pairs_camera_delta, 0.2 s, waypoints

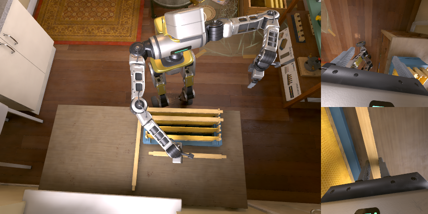R 127 291 1200, 30 32 90, -5 95 -32, 24. L 524 -172 1139, 4 33 94, -22 93 -31, 110. Base. Camera 1293, -5 -33 -94

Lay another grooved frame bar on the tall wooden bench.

R: position x=+1 y=+8 z=+27 rotation rx=-0.3 ry=-0.2 rz=+0.0 grip=-24 | L: position x=+0 y=+0 z=+0 rotation rx=+0.1 ry=+0.1 rz=+0.2 | base forward=+0 left=+0 turn_left=+0.0
